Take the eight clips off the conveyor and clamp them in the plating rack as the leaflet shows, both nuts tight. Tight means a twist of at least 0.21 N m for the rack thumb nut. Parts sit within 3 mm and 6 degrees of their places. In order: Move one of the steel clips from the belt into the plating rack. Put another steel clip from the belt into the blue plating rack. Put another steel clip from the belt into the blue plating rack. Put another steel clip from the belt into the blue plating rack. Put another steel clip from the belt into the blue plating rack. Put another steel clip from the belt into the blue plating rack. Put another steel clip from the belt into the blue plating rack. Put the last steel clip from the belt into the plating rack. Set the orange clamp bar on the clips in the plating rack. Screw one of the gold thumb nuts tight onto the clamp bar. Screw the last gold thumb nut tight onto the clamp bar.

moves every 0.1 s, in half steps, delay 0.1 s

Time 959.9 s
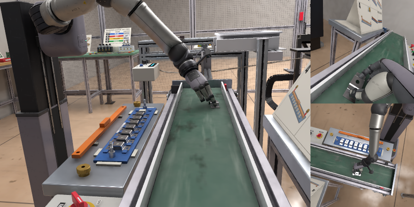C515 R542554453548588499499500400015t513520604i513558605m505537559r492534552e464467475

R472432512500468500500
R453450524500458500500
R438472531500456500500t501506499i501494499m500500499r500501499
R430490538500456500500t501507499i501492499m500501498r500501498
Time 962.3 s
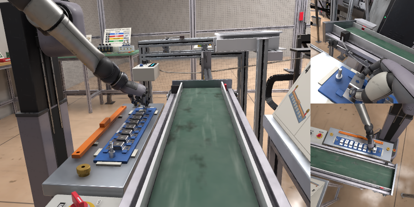C515 R484563485508588547599500484015t513520604i513558605m505537555r492535549e416471437

hold
R502504501
R504512501500502500500
R502516501
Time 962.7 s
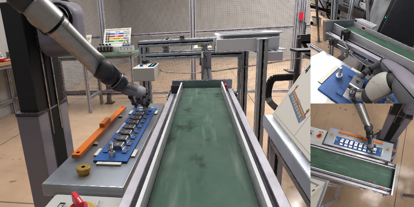C515 R484564485508588547599499484015t513520604i513558605m505537555r492535549e416472437

R501514502
R501510502
R501508502
R501508502
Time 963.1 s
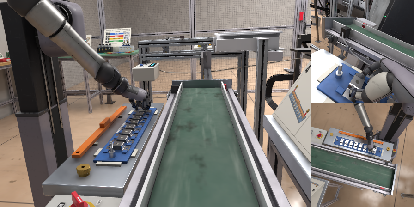C515 R484566485508588547599500483015t513520604i513558605m505537555r492535549e417474437

R501506502
hold
hold
hold
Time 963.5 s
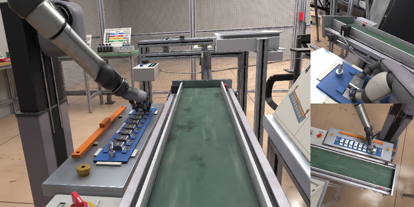C515 R484567485508588547599499483015t513520604i513558605m505537555r492535549e417475437

R499500502t500502500i500497500
Rt501500500i500499500
Rt500499500i500502500
Rt500497500i500503500
R501500502t500496500i500504500
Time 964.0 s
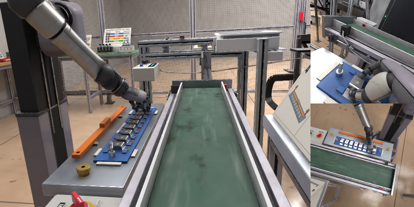C515 R484567485508588547599499483017t514518604i513560605m505537555r492535549e417475437

Rt500493500i500507500m500500502r500499502
Rt499493500i500508500m500500504r500499504
Rt499495500i500507500m500500505r500499504
Rm500500505r500499504
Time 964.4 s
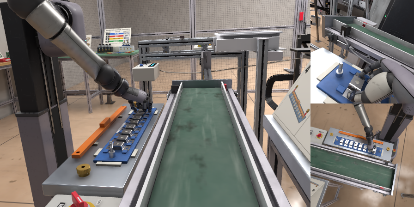C515 R484567485508588547599499483027t513512604i513567605m505537558r492534552e417475437

Ri500501500
Ri500498500r500500502
Rt499499500m500500501
R501492502
R501482502t499503500i500498500
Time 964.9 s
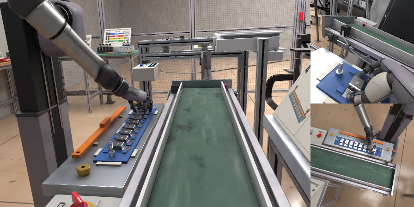C515 R484567485508588547599500483029t513511604i513567606m505537562r492534555e417475437

R501460502t500501500i500499500
R499436504
R499424504
R499428502
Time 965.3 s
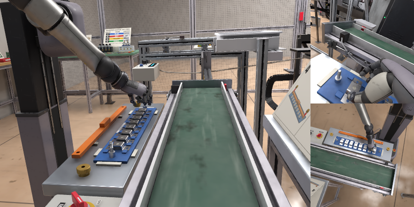C515 R484559485508588547599499484027t513512604i513566606m505537562r492534555e416470438

R500448500
R500472500
hold
hold
